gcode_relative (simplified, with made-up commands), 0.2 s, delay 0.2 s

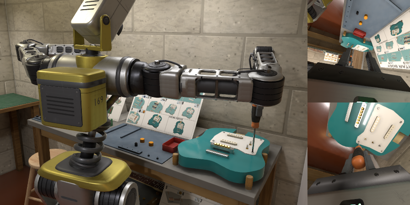R 331 -515 222, 0 -1 -100, 92 40 -1, 29. L 359 59 264, 0 -71 -70, 100 0 0, 46. Base. Camera -687 -487 503, 90 34 -26, 36 -93 1

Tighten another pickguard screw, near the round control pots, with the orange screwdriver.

T1 G91 G1 X0.4 Y-0.6 Z0.0 A-0.2 B0.3 C-22.1 S0.2
